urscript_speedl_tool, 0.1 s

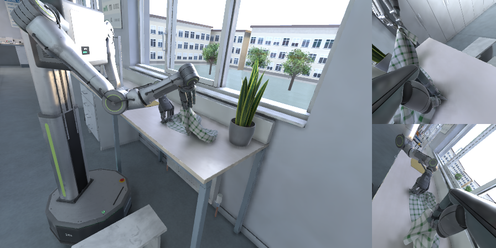R 24 313 927, 19 96 20, -20 -16 97, 0, tips 15 52 145, 26 57 149, 2 59 151, -15 58 145, -33 59 130. L -115 508 1162, 0 100 -1, -57 1 82, 0, tips 18 -45 148, 26 -61 150, 3 -60 149, -15 -57 145, -33 -60 130. Camera 1380, 4 41 91, 100 -9 0

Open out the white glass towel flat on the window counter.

speedl(in_tool([0.064, -0.077, 0.052, 0.28, 0.11, 0.58]), a=5) # right
rq_move(255) # right
set_thumb([0.000, 0.000, 0.000]) # right
set_index([0.000, 0.000, 0.000]) # right
set_middle([0.000, 0.000, 0.000]) # right
set_ring([0.000, 0.000, 0.000]) # right
set_little([0.000, 0.000, 0.000]) # right
speedl(in_tool([0.002, 0.006, -0.025, 0.00, 0.00, 0.00]), a=5) # left
rq_move(255) # left
set_thumb([0.000, 0.000, 0.000]) # left
set_index([0.000, 0.000, 0.000]) # left
set_middle([0.000, 0.000, 0.000]) # left
set_ring([0.000, 0.000, 0.000]) # left
set_little([0.000, 0.000, 0.000]) # left
